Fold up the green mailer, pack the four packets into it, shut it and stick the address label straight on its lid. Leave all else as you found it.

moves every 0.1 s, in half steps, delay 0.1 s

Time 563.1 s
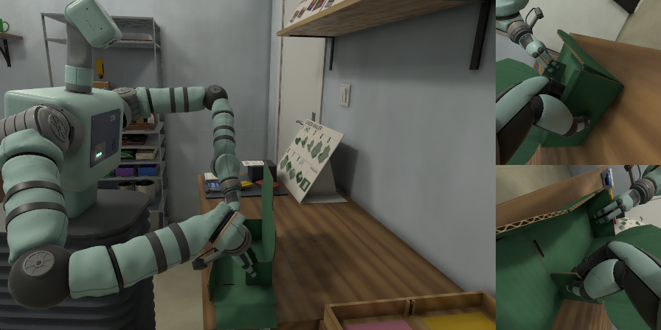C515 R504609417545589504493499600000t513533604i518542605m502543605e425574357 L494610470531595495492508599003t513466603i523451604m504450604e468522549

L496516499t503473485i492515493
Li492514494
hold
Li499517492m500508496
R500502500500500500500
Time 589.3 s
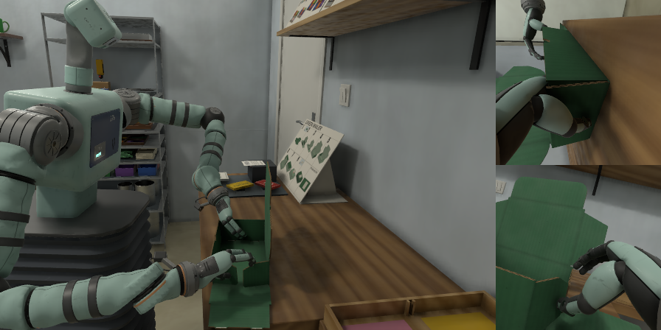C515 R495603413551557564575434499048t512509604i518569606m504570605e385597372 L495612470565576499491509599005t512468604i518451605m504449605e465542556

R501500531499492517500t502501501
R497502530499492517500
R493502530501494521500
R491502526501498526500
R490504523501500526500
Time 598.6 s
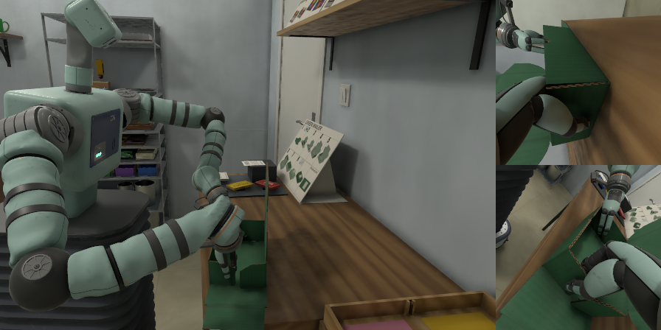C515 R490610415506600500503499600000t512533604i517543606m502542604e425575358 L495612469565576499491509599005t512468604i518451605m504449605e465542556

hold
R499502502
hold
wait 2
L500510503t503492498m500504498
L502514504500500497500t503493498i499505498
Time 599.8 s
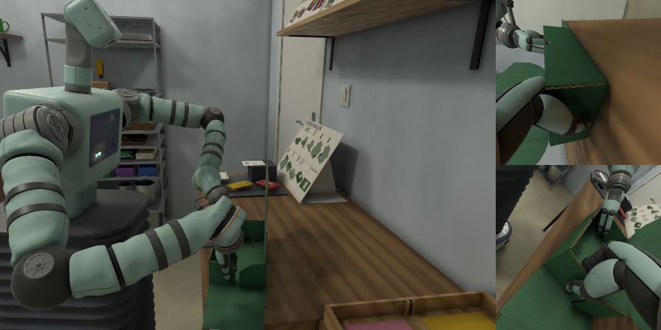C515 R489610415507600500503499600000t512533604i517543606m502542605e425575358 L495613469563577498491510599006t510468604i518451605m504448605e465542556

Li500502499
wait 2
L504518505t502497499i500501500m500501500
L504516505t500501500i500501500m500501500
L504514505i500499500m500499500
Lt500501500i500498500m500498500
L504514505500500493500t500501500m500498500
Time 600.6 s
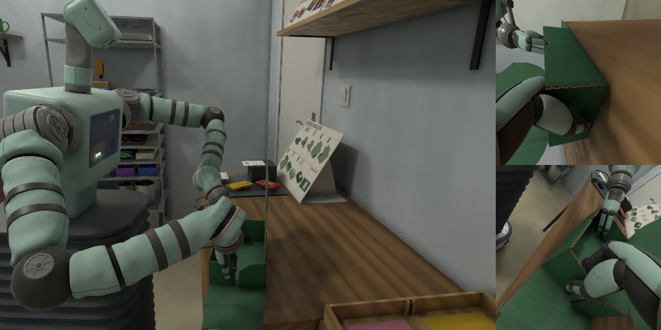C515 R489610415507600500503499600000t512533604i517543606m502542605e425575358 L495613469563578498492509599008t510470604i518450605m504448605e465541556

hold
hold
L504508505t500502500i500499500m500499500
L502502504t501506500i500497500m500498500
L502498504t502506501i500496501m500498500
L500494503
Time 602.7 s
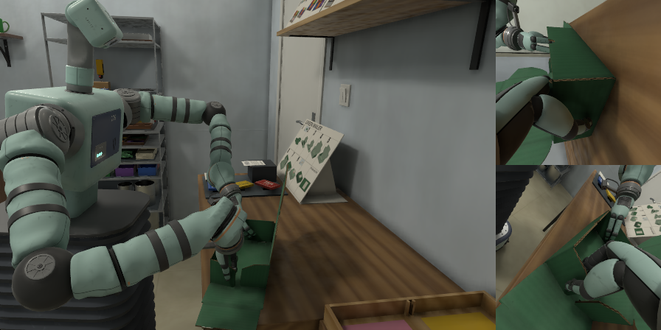C515 R490610415506600500503499600000t513533604i517544606m502541604e425575358 L502612469562578491504509600017t513474604i518445606m503445606e465537556

hold
Li500500499
hold
L499500502i499501499
L498506499
L498510499m500502499
L497508500
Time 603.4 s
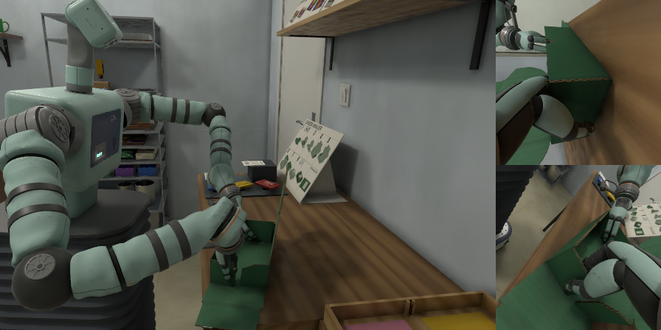C515 R490610415506600500503499600000t513533604i517544606m502541605e425575358 L502612469562578491503509600018t512476604i517446605m503445606e465538556

hold
hold
L500508503
L500510503500500497500
hold
hold
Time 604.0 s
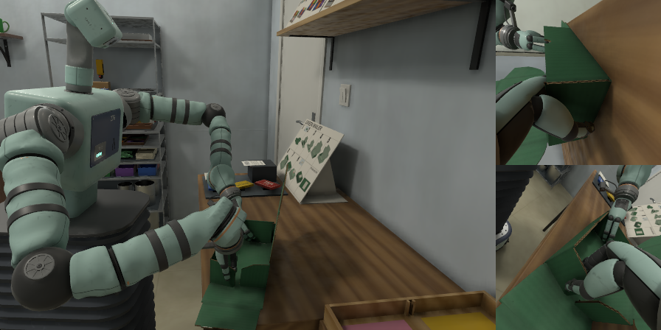C515 R489610415507600500503499600000t513533604i517544606m502541605e425575358 L501613469561579491503509600018t512476604i517446605m503445605e466538555

L500510503
Rt501530483i498475485 L500512503m500502500
hold
L500512503
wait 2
R500498500t499516493i499486494m502496498 L500508503
Rt500501500i500499500m500499500 L500506503
R500496500t500499500i500501500m500501500
R500496500t500499500i500501500m499502500 L500506503
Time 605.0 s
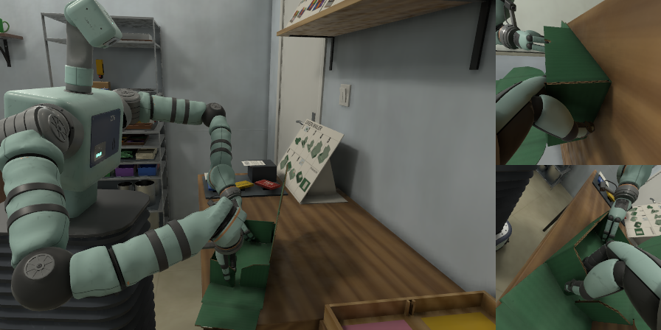C515 R490610415506600500503499600000t513531605i517545606m502541605e425575358 L501613469560579491503509600017t512476604i517446605m503446606e466538555

Rt500499499i500504500m499503499 Lm500501499
Rt499499500i500504500m499503500
Rt499493499i500512498m500511500
Rt499486499i500519497m500514500
Rt499482499i500520498m501517500
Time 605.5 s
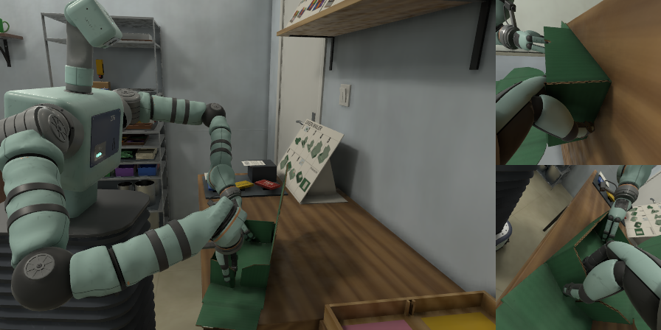C515 R490610415507600500503500600015t513524604i517553605m501551604e425575358 L501613469561579491503509600017t512476604i517446605m503446605e466538555

Rt500488500i500514500m501514501
Rt500495501i500505501m502509501
hold
R499496502 Lm501501500
R499488502
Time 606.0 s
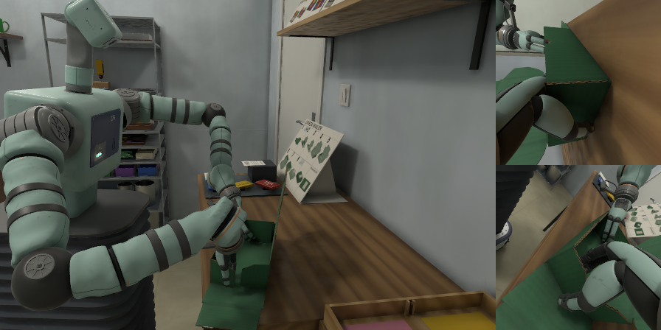C515 R490610415507600500503499600040t513513605i517565605m503565605e425575358 L501613469561579491503509600017t512476604i517446605m503446605e466538555

R500478503
R500462507
R502446511
R503440512
R505444516 L500506503m499500500
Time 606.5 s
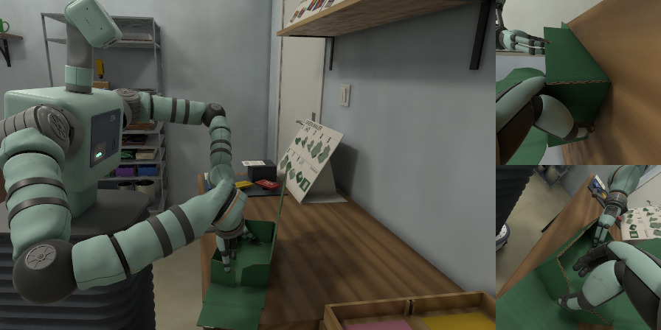C515 R490597417507600500503500600040t513513605i517565605m503565605e428569356 L501613469561579491503509600017t512476604i517446605m504446605e466538556

R511460531500504497500e527494513
R518480549500506493500 Lm499499500
R522486554500506490500
R522486554500508490500
R520488556499508492500
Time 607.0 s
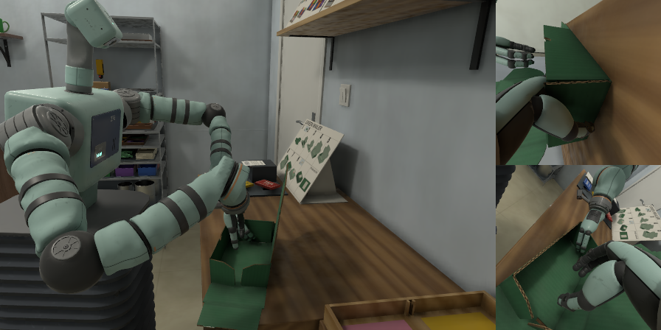C515 R495593428513599499508500600040t513513605i517565605m503565605e436569361 L502613469561579491503509600018t512476604i517446605m503445605e466538556

R522492557499506492500
R523490555500506490500
R523488553500508490500
R520494553
R519502555e526512548
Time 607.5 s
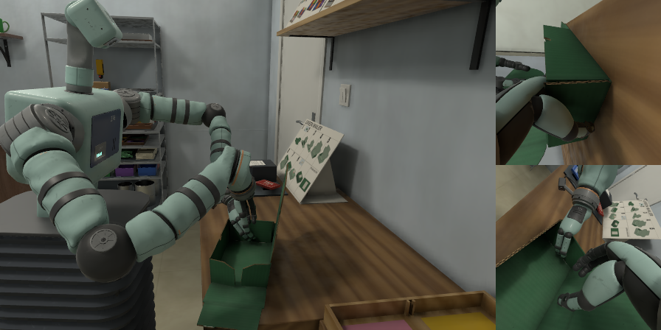C515 R502591443519598497514500599040t513513605i517565605m503565605e445570371 L502613469561579491503509600018t512476604i517446605m503445605e466538555

R517506553
R516506552
R516504552
R514504551
R508512542
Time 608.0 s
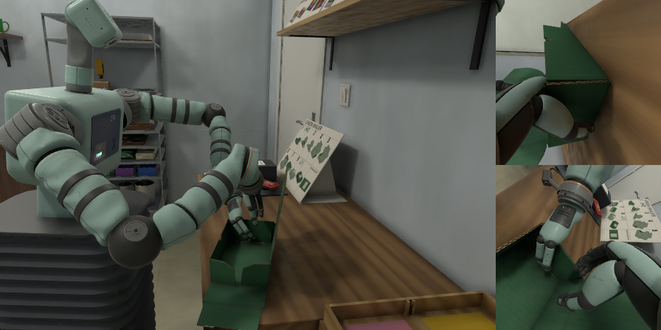C515 R507593457519598497514500599040t513513605i517565605m503565605e451572384 L502613469561579491503509600018t512476604i517446605m503445605e466538555

R504518528
R501512516
hold
hold
hold
hold
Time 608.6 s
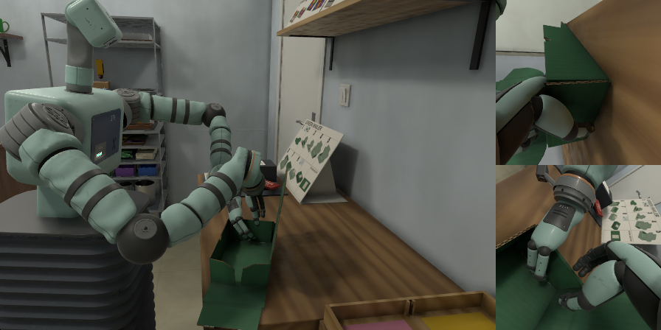C515 R507596461520598498514500599040t513513605i517565605m503565605e452573387 L502613469561579491503509600016t513475604i517446605m503446605e465538555

Lt500497500i500501500m500503500
Li501500500m500501500
Lt501493498i500503499m500502499
Lt501493498i500504499m500502499
Lt501493498i500504499m500503499
Lt500496499
hold
Lt500496499
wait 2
Li500503500
hold
Lm501503499
Lt501495499
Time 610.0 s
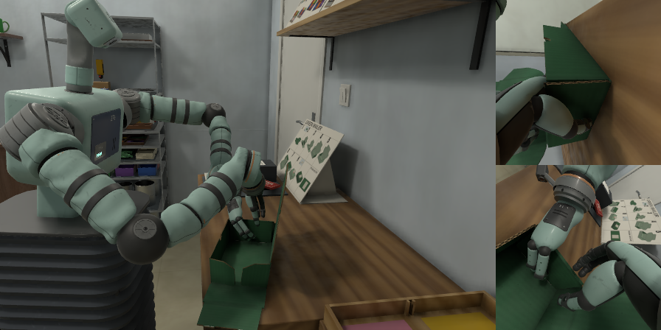C515 R507596461520598498514500599040t513513605i517565605m503565605e452573387 L502613469561579491503509600009t513470604i518449605m504447605e465538555

Li499503499
hold
Lt500496499
Lt500497499i500502499
hold
Lm500502500
Lt500498500i500501500
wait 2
Lt501498499
Lt501496498i500503499
Lt501490496i500506498m500504498
Lt502484494i500511496m500507497
Lt502483494i499511496
hold
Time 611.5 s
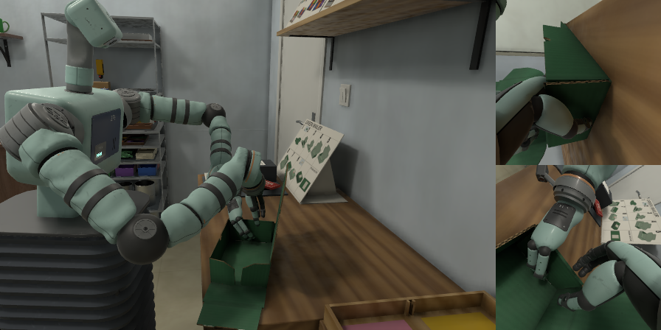C515 R507596461520598498514500599040t513513605i517565605m503565605e452573387 L502613469561579491503509600006t513469603i518451604m504449605e465538555

Lm500506498
Lt502484494m500506498
Lt502485494
Li500508497
Lt502487495i500507498m500505498
Lt502488495i500506498
Lt502489496m500504498
Lt502490496i500505498
Lt502492497i500504499m500503499
Lt501494498i500502499m500502499
Lt501495499i500501500
Lt501496499
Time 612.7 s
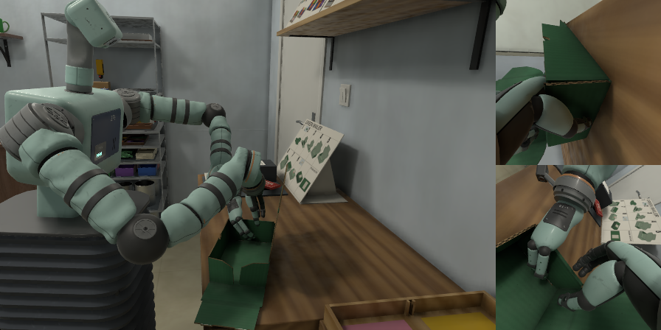C515 R507596461520598498514500599040t513513605i517565605m503565605e452573387 L501613469561579491503509600007t513469604i518451605m503449605e465538555

Lt501497499i500501500m500502500
Li500501500m500501500
Lt501498500
Li500500499
Li500501500m500502500
R499500502 Lt501497499
R499502502
R500504500
R500506500
R500506500
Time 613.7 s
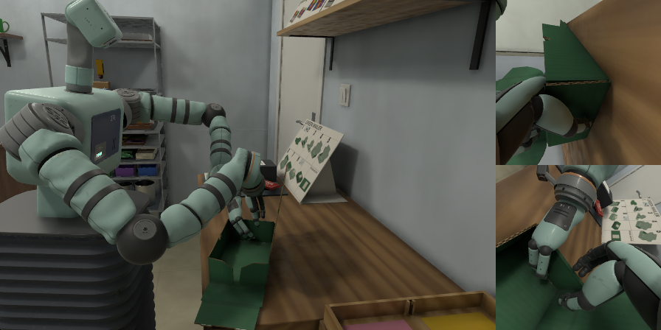C515 R507597461520598498514500599040t513513605i517565605m503565605e451574387 L501613469561579491503509600007t513470604i518451605m503449606e465538555

R500506500 Lm500502499
R499508502
R499508502
R500510500
R500510500i501501501
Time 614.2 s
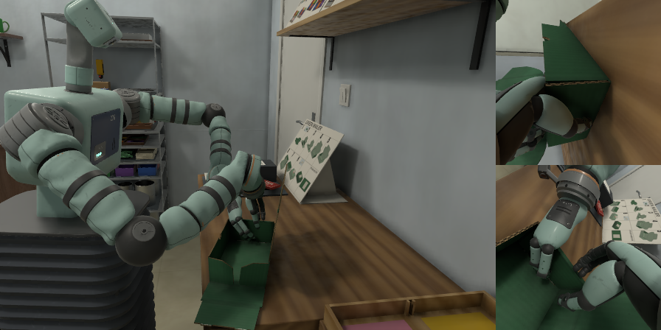C515 R507598462520598498514499599039t513513605i517564605m503565605e451575387 L501613469561579491503509600007t513470604i518451605m503449605e465538555

Ri502501501
Ri502502501
hold
hold
R498514499
R498516499i502503501
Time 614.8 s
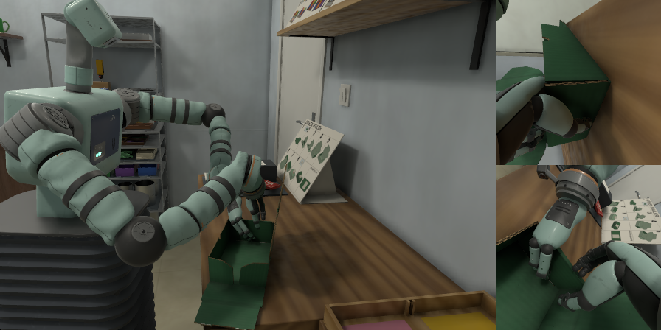C515 R508598462520598499514498599039t513513605i517564605m503565605e451575387 L501613469561579491503509600007t513470604i518451605m503449605e465538555

hold
hold
R500512500 Lt501499500m500501500
R500506500i503503501 Lt500499500i500499500m500500501
R500502500i503504501 Lt500501500m500499500
R498496499 Lt500502500i500498500m500498500
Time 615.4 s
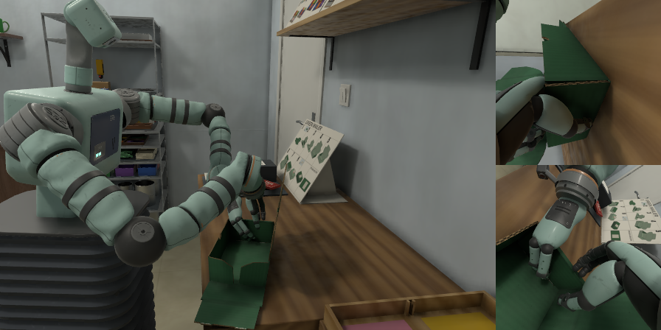C515 R508598461520598499514498599039t513513605i518565605m503565605e451575387 L501613469561579491503509600008t513470604i518450605m503449606e465538556

R497494498 Lt500503500i500497500m500497499
R497490498i500501500 Lt500503500i500497500m500497500
R500486497i498498500 Lt500503500i500497500m500498500
R500486497i498497499
R500490497 Lt500502500
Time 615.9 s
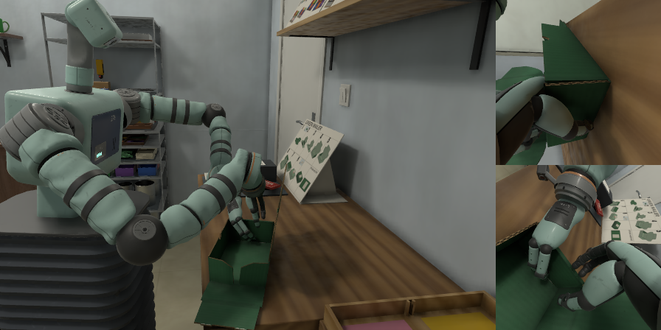C515 R508596461520598498514500599040t513513605i518566606m503565605e452573386 L502613469561579491503509600016t513474604i518446605m503445606e465538556

R500494500
hold
hold
R495492481e493504490
R492484461
